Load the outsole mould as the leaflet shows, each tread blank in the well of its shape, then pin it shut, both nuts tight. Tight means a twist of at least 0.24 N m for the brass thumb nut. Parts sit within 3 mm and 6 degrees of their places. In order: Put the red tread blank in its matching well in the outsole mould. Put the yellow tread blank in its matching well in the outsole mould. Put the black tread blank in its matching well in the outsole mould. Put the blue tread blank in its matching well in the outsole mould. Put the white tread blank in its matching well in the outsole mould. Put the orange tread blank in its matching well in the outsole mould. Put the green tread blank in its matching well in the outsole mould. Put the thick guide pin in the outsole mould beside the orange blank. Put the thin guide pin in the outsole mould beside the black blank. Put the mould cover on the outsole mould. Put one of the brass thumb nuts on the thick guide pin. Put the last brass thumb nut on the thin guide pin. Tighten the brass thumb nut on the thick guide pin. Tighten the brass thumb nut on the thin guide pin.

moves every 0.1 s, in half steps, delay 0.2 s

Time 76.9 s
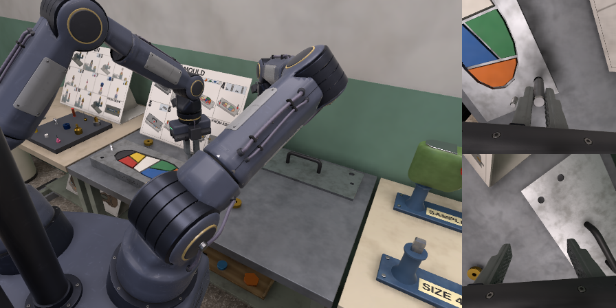C532 R527621459500600500588500548074e534542383 L470627446500600500588500547015e426522400

L498498500
hold
R496498499
R494498499
hold
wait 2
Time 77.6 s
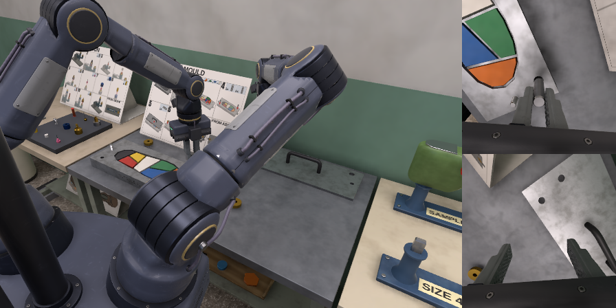C532 R526621459500600500588500548074e534542383 L470627446500600500588500547015e426522400

L498506500
L498512500
R498498500 L498516500500500502500
L498514500
L498510500502500500500
hold
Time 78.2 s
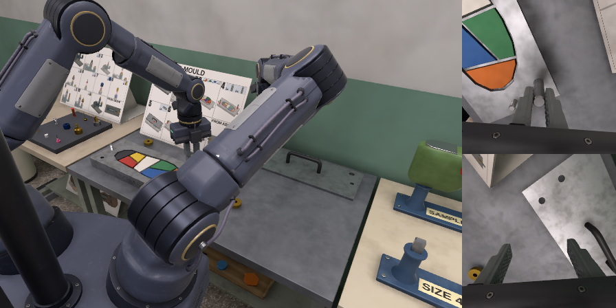C532 R526621459500600500588500548074e534542383 L470630447499600500588501547015e427523401

hold
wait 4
L496496501
hold
hold
hold
